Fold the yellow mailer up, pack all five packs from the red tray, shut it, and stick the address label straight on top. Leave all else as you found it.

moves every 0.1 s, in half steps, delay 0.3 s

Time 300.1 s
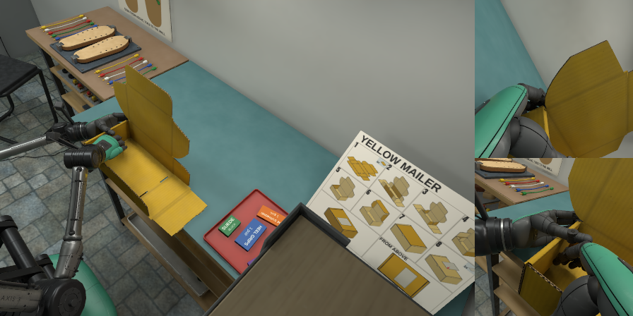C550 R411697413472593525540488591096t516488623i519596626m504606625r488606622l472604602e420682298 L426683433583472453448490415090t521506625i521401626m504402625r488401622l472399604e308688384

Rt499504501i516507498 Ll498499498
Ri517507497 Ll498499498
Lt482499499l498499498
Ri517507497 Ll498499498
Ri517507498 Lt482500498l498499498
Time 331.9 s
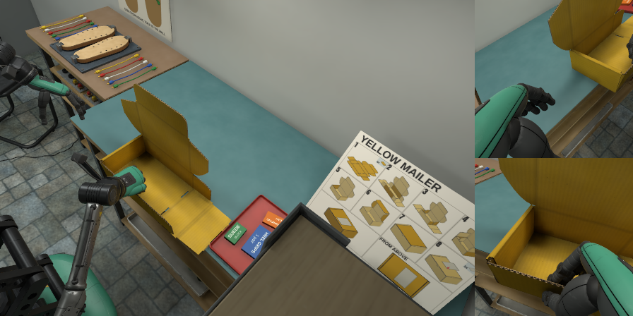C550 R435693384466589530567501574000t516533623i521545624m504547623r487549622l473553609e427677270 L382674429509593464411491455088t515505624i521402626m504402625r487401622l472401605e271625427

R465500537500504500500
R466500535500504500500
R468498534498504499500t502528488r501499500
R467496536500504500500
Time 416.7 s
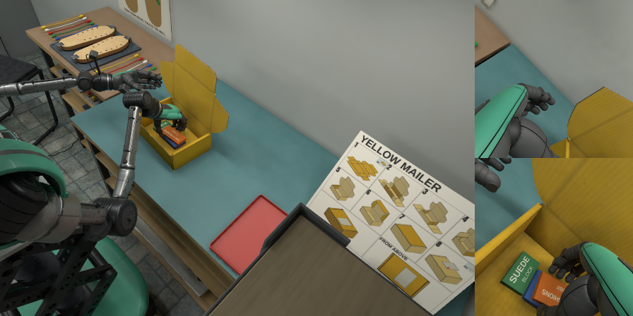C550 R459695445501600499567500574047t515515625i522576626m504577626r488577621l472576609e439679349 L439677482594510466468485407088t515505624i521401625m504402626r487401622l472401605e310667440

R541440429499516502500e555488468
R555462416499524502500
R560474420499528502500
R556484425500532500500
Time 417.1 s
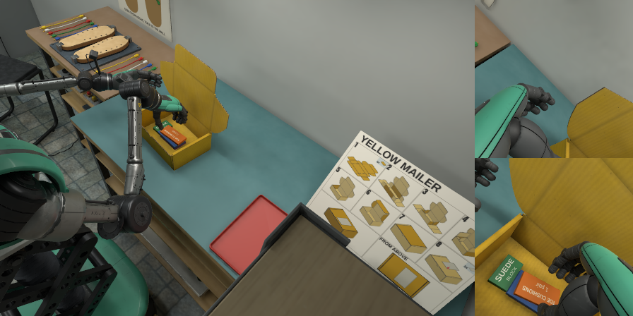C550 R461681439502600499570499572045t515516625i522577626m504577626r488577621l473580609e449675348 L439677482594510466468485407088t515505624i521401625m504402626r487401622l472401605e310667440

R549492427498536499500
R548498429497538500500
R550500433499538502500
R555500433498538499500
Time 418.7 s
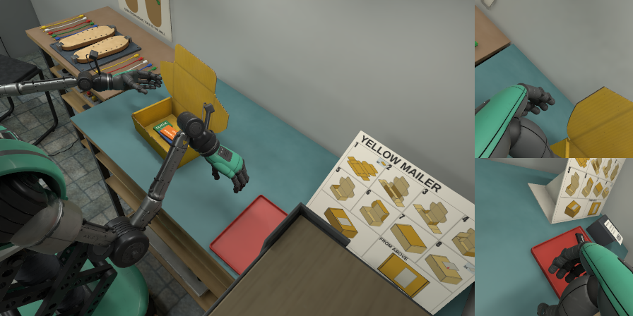C550 R513676381499600499597501475045t515516625i522577626m504577626r488577621l473580609e449680333 L439677482594510466468485407088t515505624i521401625m504402626r487401622l472401605e310667440

R573502446501538498500e517482524
R572502448498538499500e525476523
R573500446498536499500e527472527
R574500445498536499500e531468525
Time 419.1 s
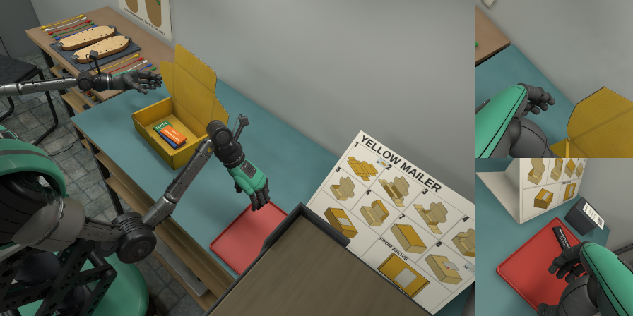C550 R528678369498600499586501449045t515516625i522577626m504577626r488577621l473580609e454677334 L439677482594510466468485407088t515505624i521401625m504402626r487401622l472401605e310667440

R573502446500536497500
R574504445500538497500
R577506444498538499500
R575506443500536500500
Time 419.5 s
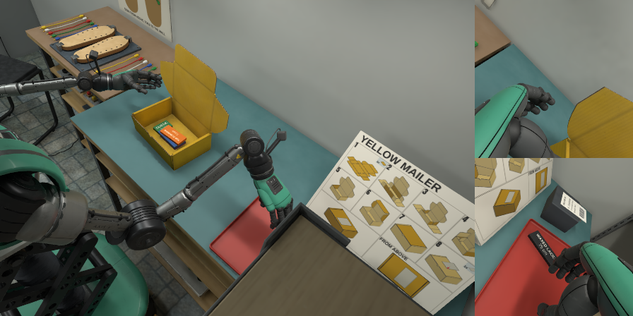C550 R544678357498600499569501428045t515516625i522577626m504577626r488577621l473580609e460671340 L439677482594510466468485407088t515505624i521401625m504402626r487401622l472401605e310667440

R572502443500536497500
R547500462500524497500
R518498486
hold
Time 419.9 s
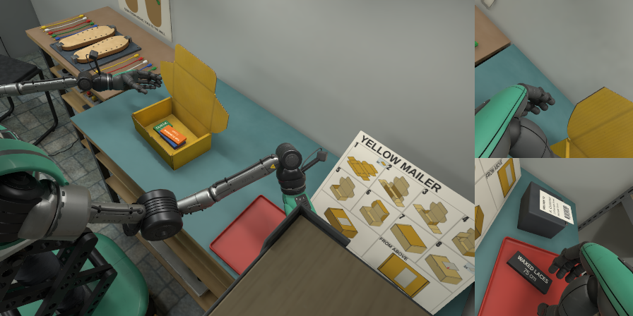C550 R560679344497600500546501411045t515516625i522577626m504577626r488577621l473580609e471660341 L439677482594510466468485407088t515505624i521401625m504402626r487401622l472401605e310667440

hold
hold
hold
R511532491500502500500t500499500i499501500m500501500r500501500l500501500
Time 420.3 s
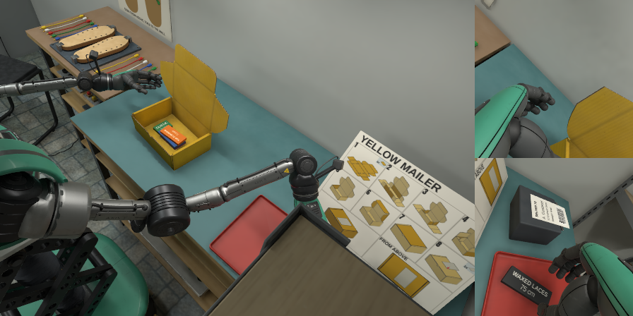C550 R564679341498600499540500408045t515516625i522577626m504577626r488577621l473580609e476653340 L439677482594510466468485407088t515505624i521401625m504402626r487401622l472401605e310667440

R517564483500504500500
R513578485
R506576492
R501562498
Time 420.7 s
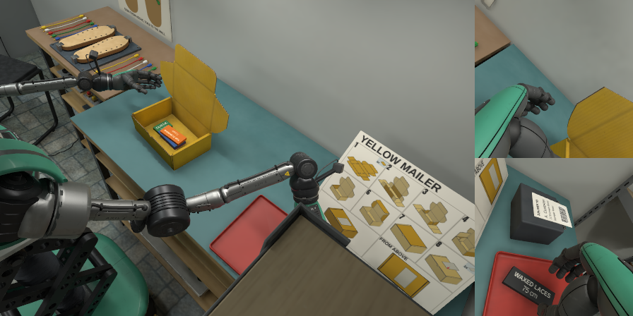C550 R565684340498600499539500408046t515516625i521577626m504577626r488577621l473580609e476653340 L439677482594510466468485407088t515505624i521401625m504402626r487401622l472401605e310667440

R499540502
R499518502
hold
hold
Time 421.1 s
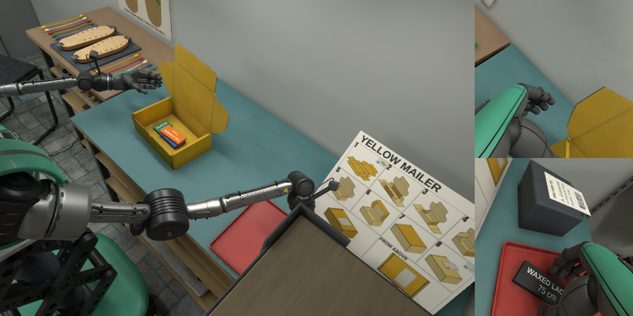C550 R567699339498600499538500408047t515516625i521578626m504578626r488578621l473581609e475654338 L439677482594510466468485407088t515505624i521401625m504402626r487401622l472401605e310667440

Ri501500500
Rt501504500i501497500m500497500r500498500l500498500
Rt501506500i500495500m500495500r500496500l500496500
Rm500495500r500496500l500496500
Rt500506500i500494500m500494500r500496500l500496500
Rt500505500i500494500m500494500r500496500l500496500
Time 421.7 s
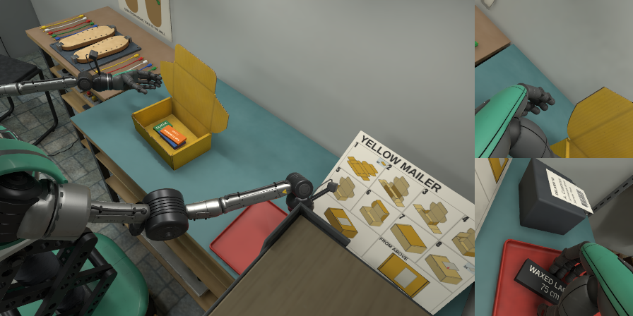C550 R567700339499600499538500408047t515516625i521577626m504577626r488578621l473580609e475655338 L439677482594510466468485407088t515505624i521401625m504402626r487401622l472401605e310667440

Rt500506500i500494500m500494500r500496500l500496500
Rt500507500i500494500m500497500r500496500l500496500
Rt500503499i500498499r500495500l500495500
Rt500508498i500497499m500498499r500493500l500492500
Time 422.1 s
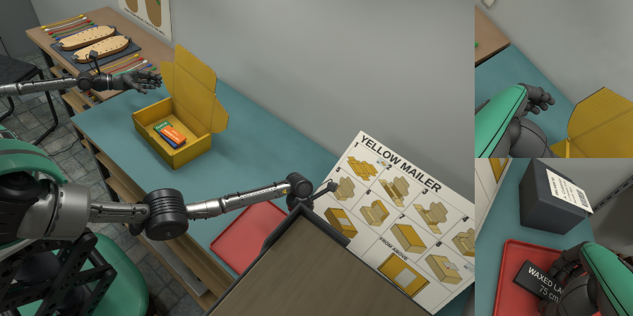C550 R567700339499600500538500408035t515520625i521571626m504570626r488572621l473575609e475655338 L439677482594510466468485407088t515505624i521401625m504402626r487401622l472401605e310667440

R498496499t501512497i500495498m500497498
R498484499t501515497i500494499m500496499r500499500
R500458497r500499500
R498438496r500498499
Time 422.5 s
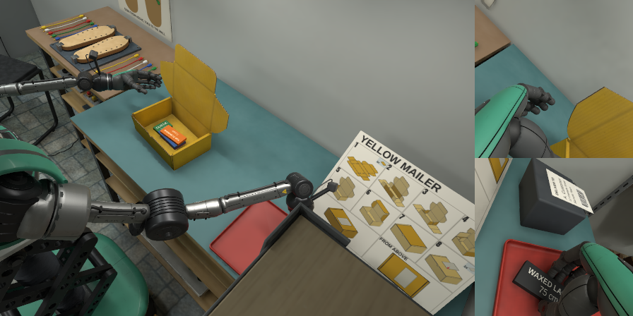C550 R567700339499600500538500408033t515520625i521569625m504568626r488567621l472568609e475655338 L439677482594510466468485407088t515505624i521401625m504402626r487401622l472401605e310667440

R498454496t499513497i500493498m500496498
R500482497
hold
hold
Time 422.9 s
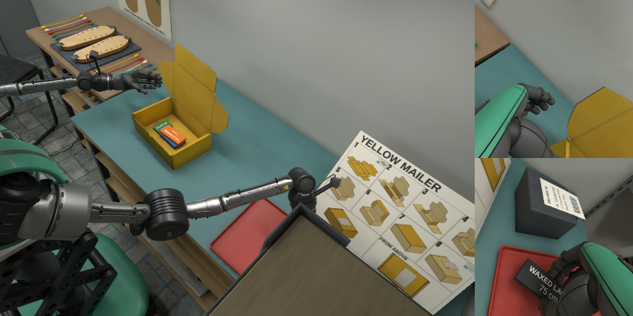C550 R566692338498600499538500408031t516522625i521569626m504568626r487567622l473565609e475654338 L439677482594510466468485407088t515505624i521401625m504402626r487401622l472401605e310667440

R473480525500484500500
R442458550500468500500
R430446561500462500500
R431446559500462500500
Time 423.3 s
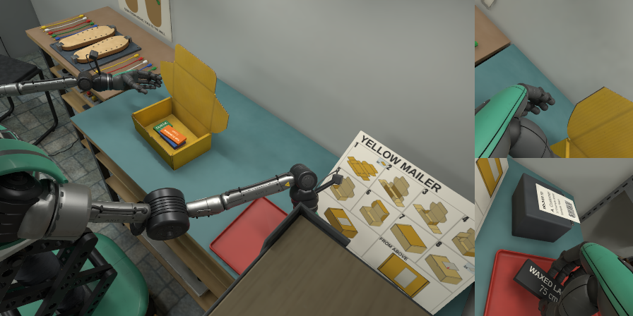C550 R566690338498600499538500408031t516522624i521568625m504568625r487566621l473565609e476654338 L439677482594510466468485407088t515505624i521401625m504402626r487401622l472401605e310667440

R432464557499462502500
R432484555499462502500
R432494555499462502500
R430498553500462503500
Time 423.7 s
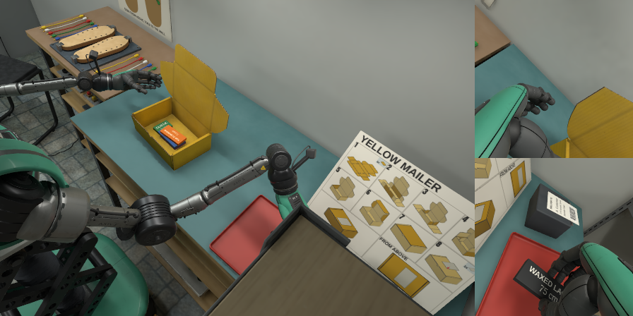C550 R555681348499600499557500418031t515522624i521568625m504568625r487566621l473565609e466665340 L439677482594510466468485407088t515505624i521401625m504402626r487401622l472401605e310667440

R429498555502462501500e460532491
R428500552500462500500
R429500555499462502500
R429500558500462503500
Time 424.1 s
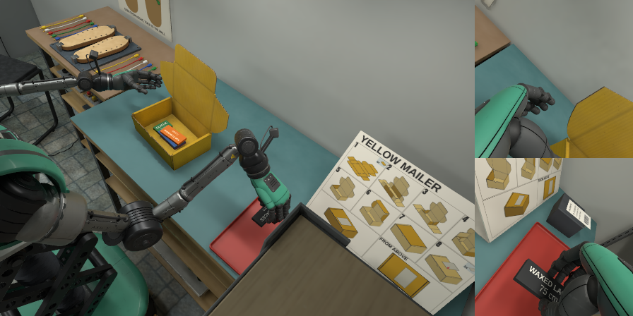C550 R539677361500600498580499440031t515522624i521568625m504568625r487566621l473565609e457674340 L439677482594510466468485407088t515505624i521401625m504402626r487401622l472401605e310667440

R429498558500462503500
R431498556502462501500t498513497m500497499
R429496555500464500500
R428496557500464500500
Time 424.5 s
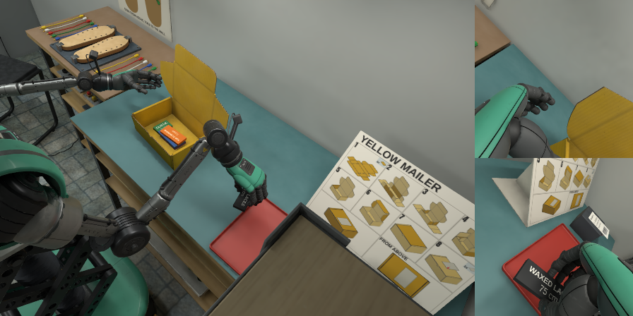C550 R524677373500600498594499465031t515522624i521568625m504568625r487566621l473565609e448679339 L439677482594510466468485407088t515505624i521401625m504402626r487401622l472401605e310667440

R431496556499462502500e480508498
R433494556500462503500
R432496555502462501500
R428498557502462501500
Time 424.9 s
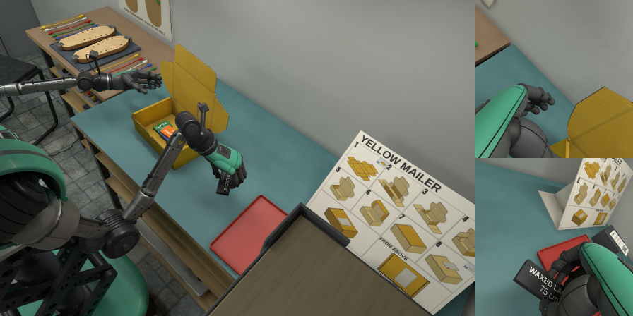C550 R510676384501600498599499489031t514522624i521568625m504568625r487567622l473565609e441682339 L439677482594510466468485407088t515505624i521401625m504402626r487401622l472401605e310667440

R428500559499462502500
R430500563500464500500e498500503
R433502573502464501500e528492495
R436504580502462501500e548484498
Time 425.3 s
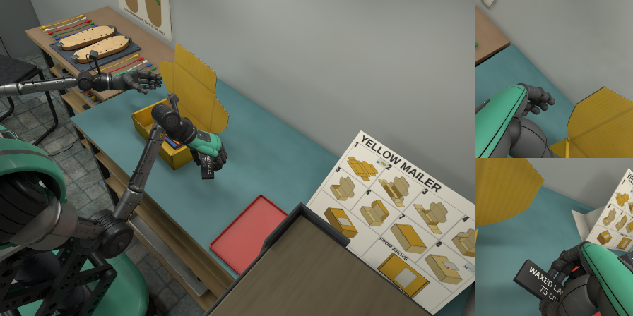C550 R494676398501600498598499521031t514522624i521568625m504568625r487567622l473565609e437684339 L439677482594510466468485407088t515505624i521401625m504402626r487401622l472401605e310667440

R440502585502462501500e556476508
R443502584502464501500e559468517
R444510583502466501500e556466518
R446524579502468501500e549466518
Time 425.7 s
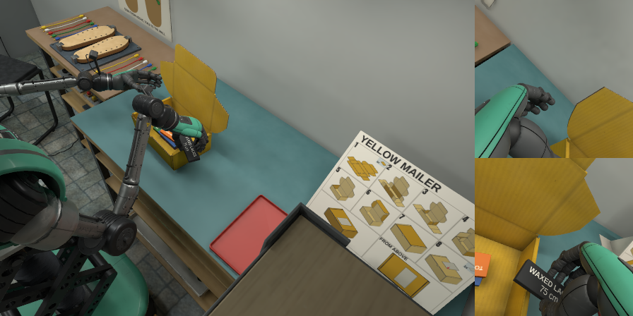C550 R479676414502600498588499547031t514522624i521568625m504568625r487567622l473564609e441682340 L439677482594510466468485407088t515505624i521401625m504402626r487401622l472401605e310667440

R458544576500474503500e533472516
R471560568500482503500t500513498i499494499r501497499e525476513
R486558544502492501500e514488505
R498546520
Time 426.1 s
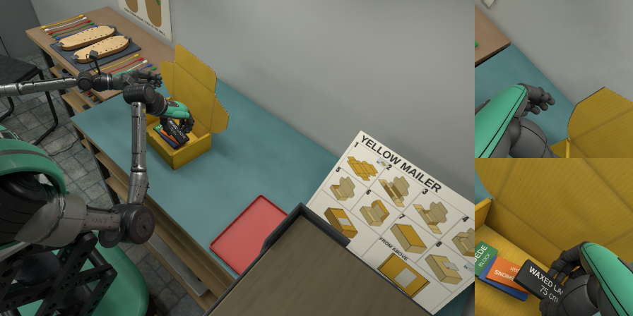C550 R467679432503600498573499568031t514522624i521568625m504568625r487567622l473564609e452675343 L439677482594510466468485407088t515505624i521401625m504402626r487401622l472401605e310667440

R501526508
hold
hold
R501498498
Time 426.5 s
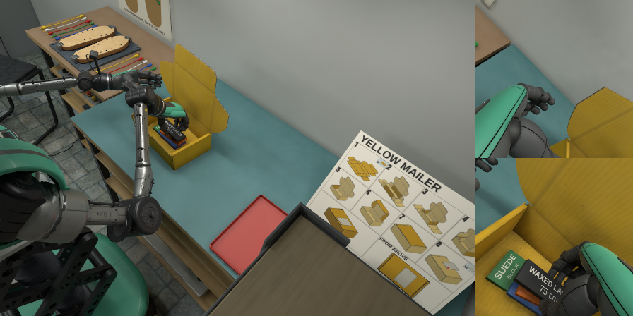C550 R463691442502600498567500574031t514522625i521568625m504568625r488566621l473564609e455672345 L439677482594510466468485407088t515505624i521401625m504402626r487401622l472401605e310667440

Rt500510498i500495499m500497499r500498499 Lt500502500i500498500m500498499r500497500l500498499
Rt500503500i500498500m500499500r500499500 Lt500507499i500493499m500492500r500493500l500494497
Rt500499500i500501500m500501500r500501500l500501500 Lr500493499
Rt500499500i500501500m500502500r500502500l500502500
Rt500499500i500502500m500502500r500502500l500503500
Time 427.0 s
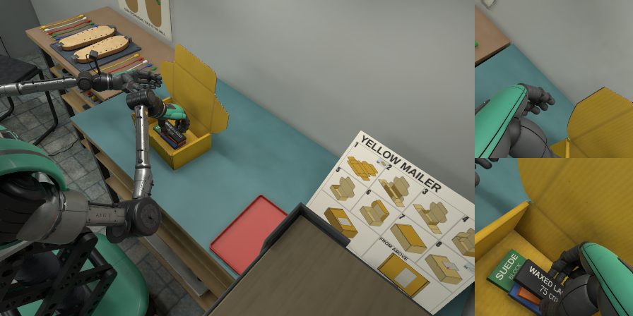C550 R463692442502600498567500574031t514522625i521568625m504568625r488566621l473564609e455673345 L439677482594510466468485407088t515505624i521401625m504401626r487401622l472401605e310667440

Rt500498500i500503500m500503500r500503500l500503500
Rt500496500i500505500m500505500r500506500l500506500
Rt500498500r500506500l500511500
Rr500505500l500509500
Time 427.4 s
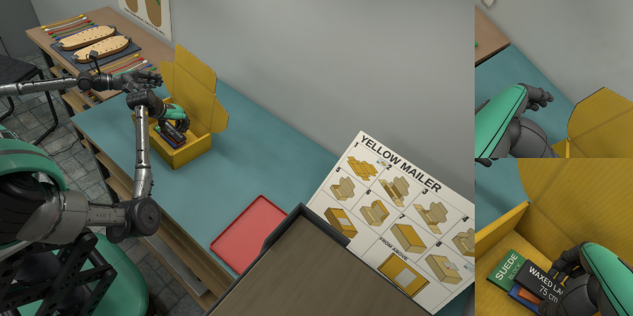C550 R463692442502600498567500574035t515520625i521570626m504570625r488568621l472566609e455673345 L439677482594510466468485407096t515512623i521394624m504394626r487394621l472395602e310667440

hold
R498492499t501501500
R499456492
R501420481502500501500
